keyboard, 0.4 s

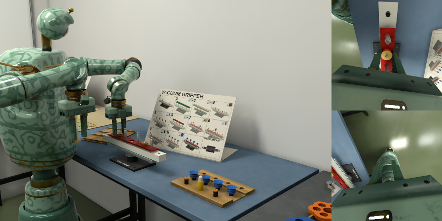R -293 355 1174, 0 100 0, -71 0 -70, 28. L -212 469 1573, 0 100 1, 86 0 51, 29. Base. Camera 586, 0 23 97, 100 1 0

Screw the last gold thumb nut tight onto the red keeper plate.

L> a1 e44 x29
